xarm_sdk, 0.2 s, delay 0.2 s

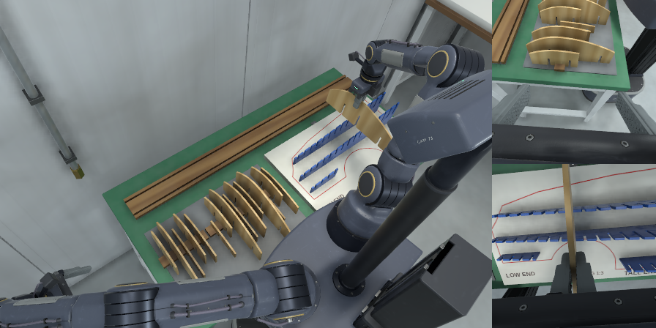R 325 -480 240, 0 1 -100, -11 -99 -1, 6. L 395 510 211, -9 -76 -64, -99 11 0, 110. Base. Camera -22 465 1191, 37 -42 -83, -69 -72 5
right.set_servo_cartesian([325.5, -480.5, 240.2, -179.6, 0.1, -6.2])
right.set_gripper_position(43)
left.set_servo_cartesian([395.0, 510.0, 210.7, 179.6, -50.0, -96.0])
left.set_gripper_position(850)
base.move(0.0, 0.0, 0.0)

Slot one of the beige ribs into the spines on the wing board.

right.set_servo_cartesian([312.9, -577.2, 240.0, -179.9, 0.1, -6.3])
right.set_gripper_position(1)
left.set_servo_cartesian([395.0, 509.9, 210.8, 179.6, -49.9, -96.0])
base.move(-0.1, 0.0, 0.0)
